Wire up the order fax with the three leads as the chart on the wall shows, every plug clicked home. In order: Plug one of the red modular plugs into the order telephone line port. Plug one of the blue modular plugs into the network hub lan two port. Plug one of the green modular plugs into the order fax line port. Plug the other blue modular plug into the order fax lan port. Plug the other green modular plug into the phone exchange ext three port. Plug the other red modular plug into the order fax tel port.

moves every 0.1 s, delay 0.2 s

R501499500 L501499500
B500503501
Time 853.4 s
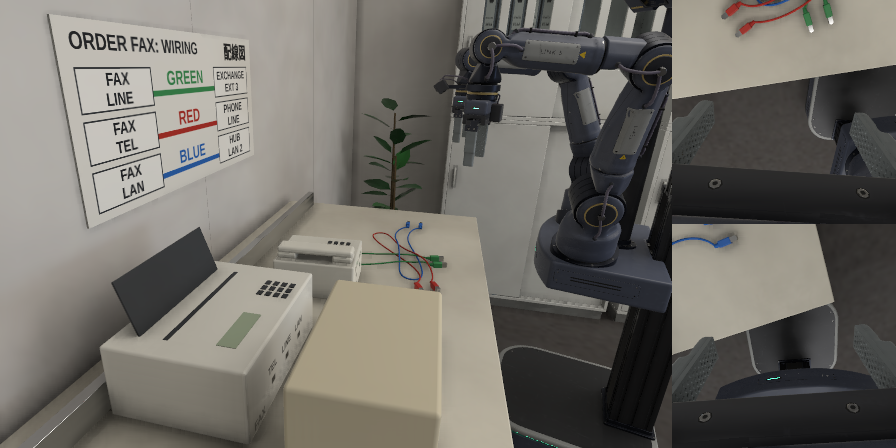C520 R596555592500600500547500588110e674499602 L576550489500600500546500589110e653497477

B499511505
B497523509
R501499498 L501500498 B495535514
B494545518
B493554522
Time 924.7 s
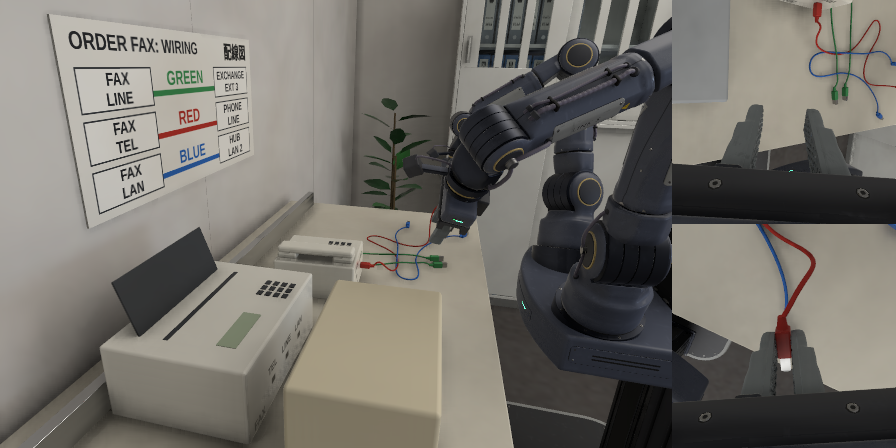C520 R587599561501600499458501591011e651497549 L544569428488579560519442579033e622494408

R496521538501482501500e469503501
R494525537501483500500
R492525536501482500500
R491526537500482500500
R491525535500483501500
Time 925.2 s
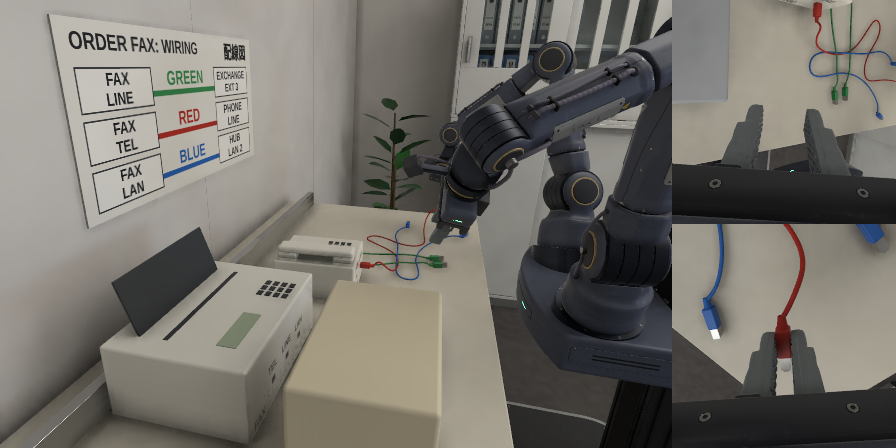C520 R585610580501600500432501573011e636499551 L544569428488579560519442579033e622494408

R494522526500488501500
R497517515501493501500
R499513505
R499510501
R500507500500500500500
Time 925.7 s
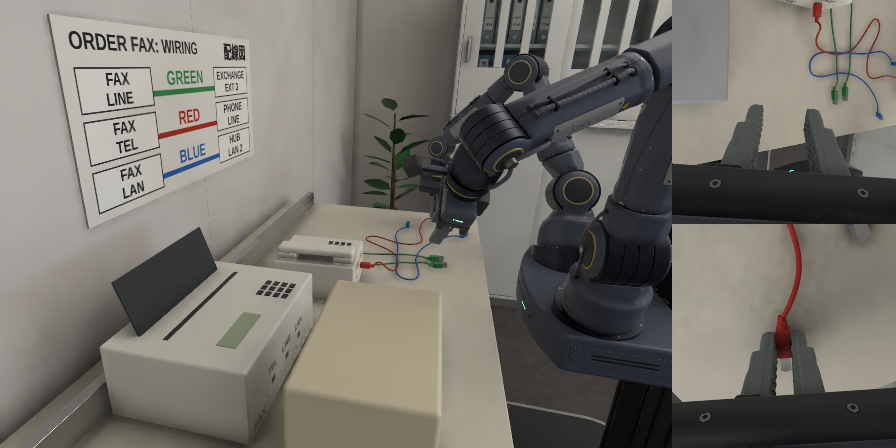C520 R582620591501600500419500559011e624505558 L544569429488579560519442579033e622494408

R500505500
hold
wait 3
R501499499
R501499498
hold
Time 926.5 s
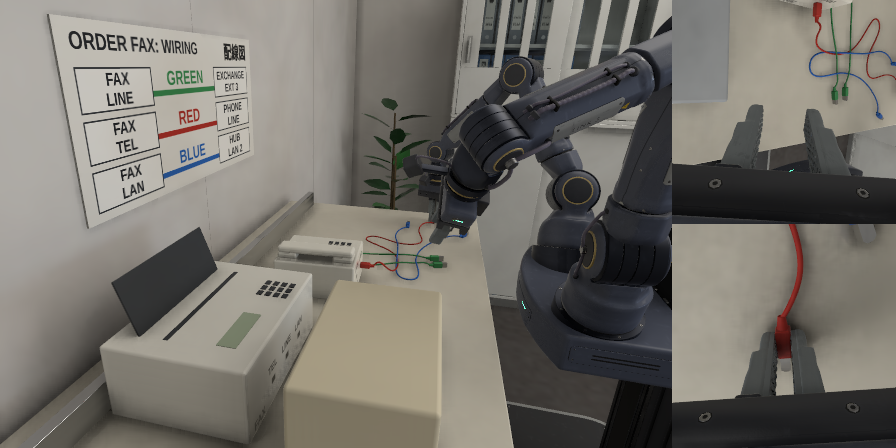C520 R581623591501600500419501559011e623506559 L544569428488579560519442579033e622494408

hold
hold
R500499500500500500517
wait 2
R501500499
hold
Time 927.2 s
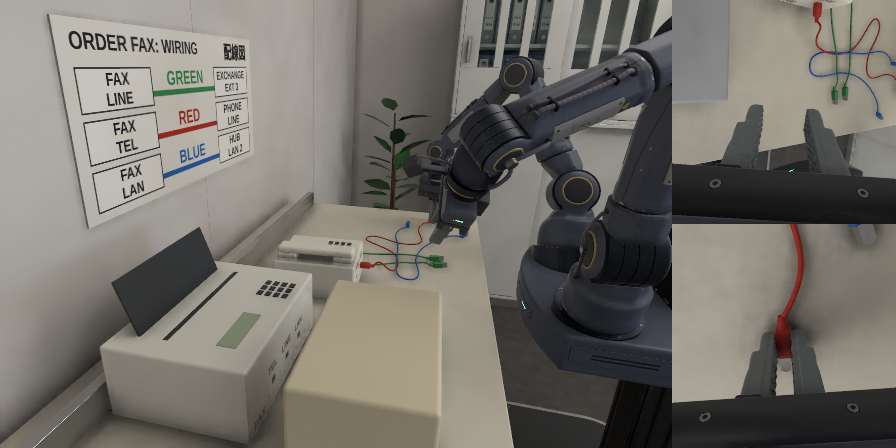C520 R581623591501600500419501559021e623506558 L544569428488579560519442579033e622494408

hold
R501498500
R501495500
R501491501
R502486501
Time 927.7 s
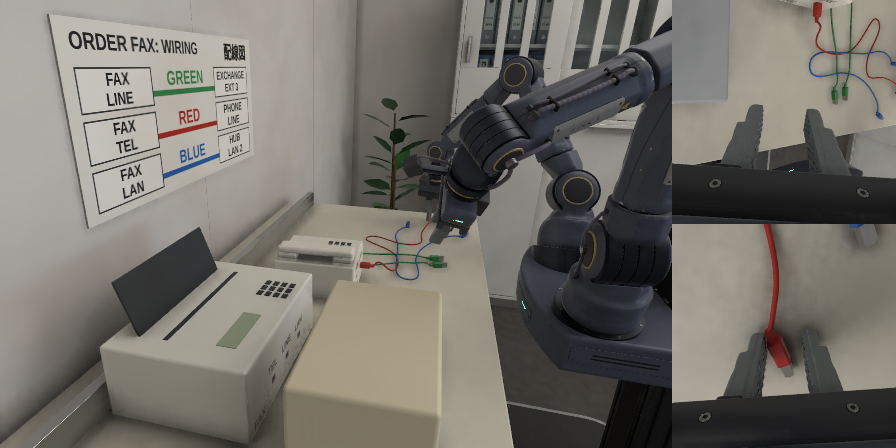C520 R581622591501600500419501559028e623506558 L544569428488579560519442579033e622494408

R501481499
R501477497500501500500
R498479487500505500500
R495483473500511500500
R493487460500515500500
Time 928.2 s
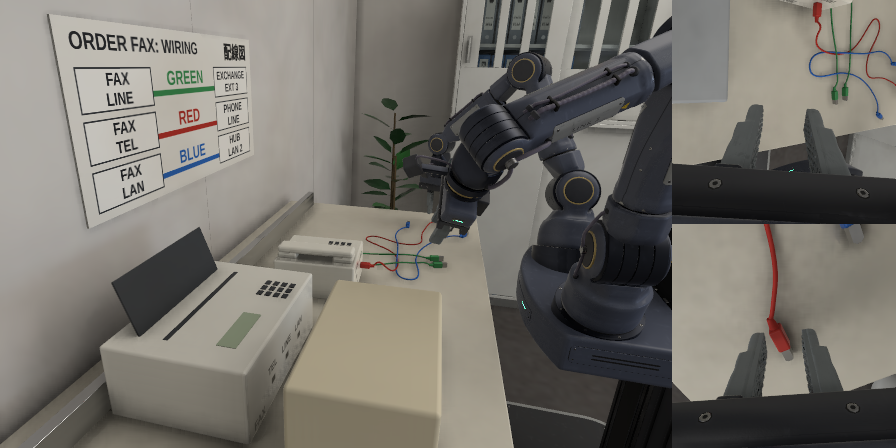C520 R582614590501600500420500560028e629502555 L544569428488579560519442579033e622494408

R493487456500517500500
R493487457500517500500
R493487457500517500500
R492488457499517500500e504494484
R491490458499517500500
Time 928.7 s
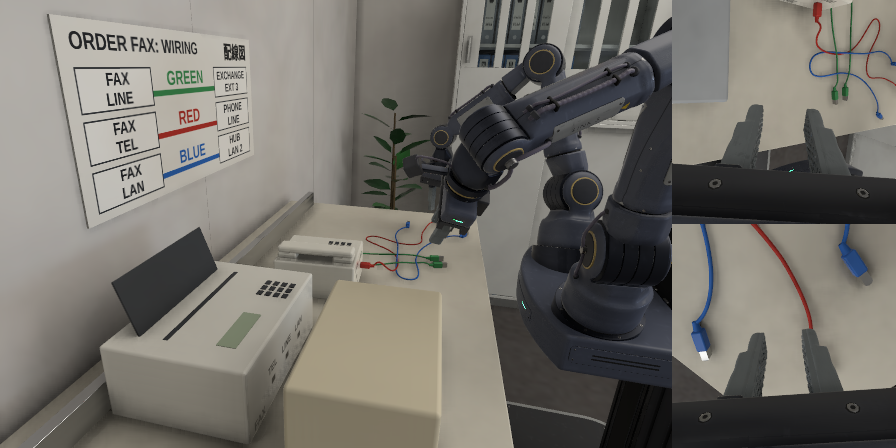C520 R578607570500600500439500579028e634498548 L544569428488579560519442579033e622494408

R491490458500517500500
R492488457500517500500
R492487458499517500500
R491487458499517500500
R491489459500517500500
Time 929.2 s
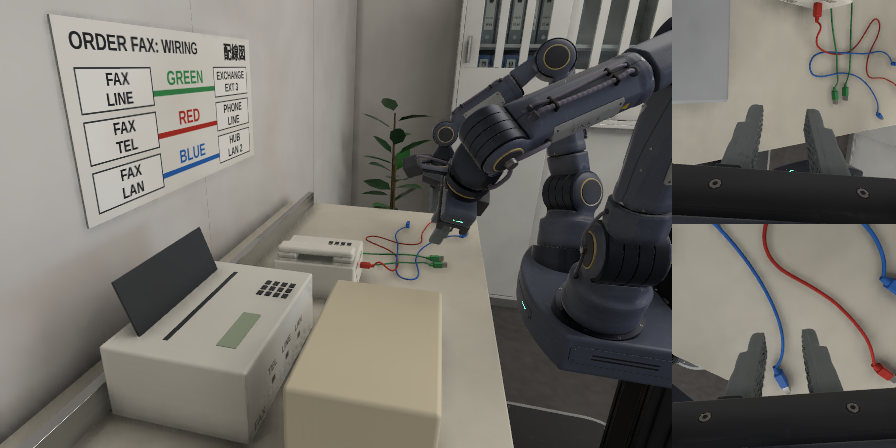C520 R573601548500600500465500594028e635496540 L544569428488579560519442579033e622494408

R491489456500517500500
R492490459500516500500
R493491466499514500500
R495493474499511500500
R498495484500507500500
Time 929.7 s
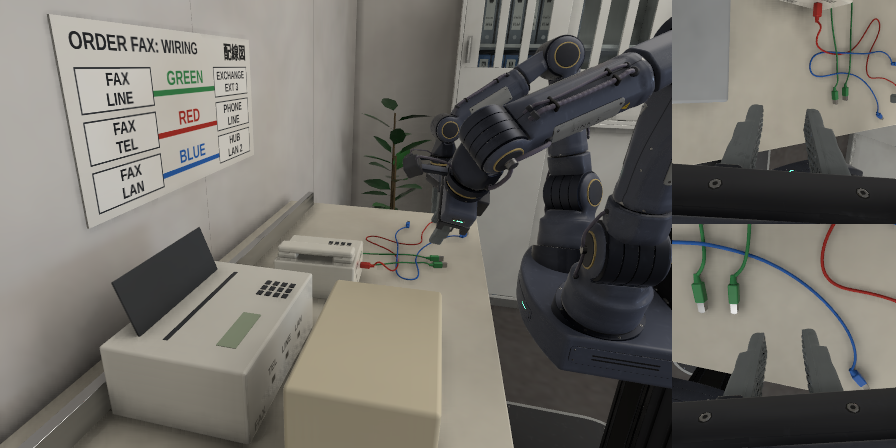C520 R568596527500600500494500600028e633495532 L544570428488579560519442579033e622494408

R499497491500504500500
R501498496
hold
hold
hold
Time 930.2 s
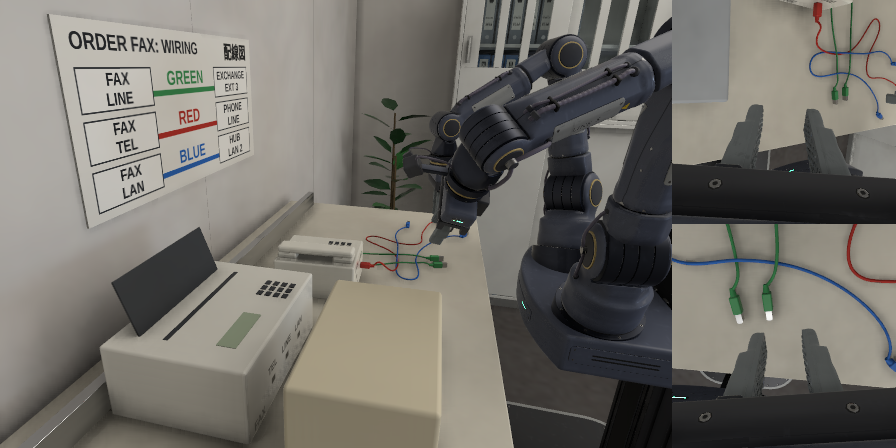C520 R567594521501600500503500600028e633495530 L544570428488579560519442579033e622494408

hold
hold
R501500501
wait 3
R501502500
R501505499
R502511498
R501517497
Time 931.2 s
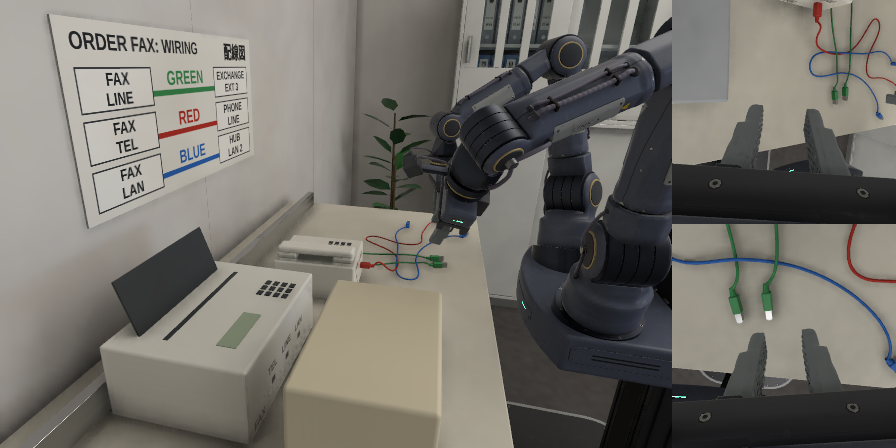C520 R567595521501600500503500600028e632495530 L544569428488579560519442579033e622494408

R501524496
R500528494e483505487
R500529493
R500529493500501501500
R500528494
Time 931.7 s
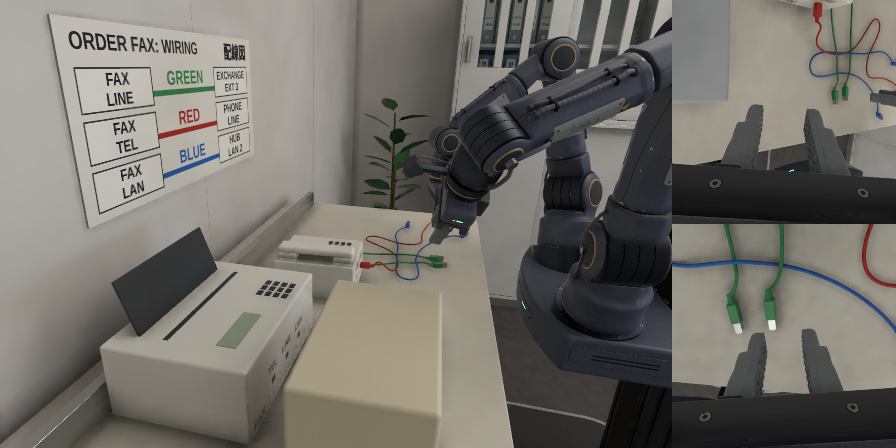C520 R567606519501600500503500600028e625497525 L544570428488579560519442579033e622494408

R501526495
R501521497
R501515499
R500510499
R500508500
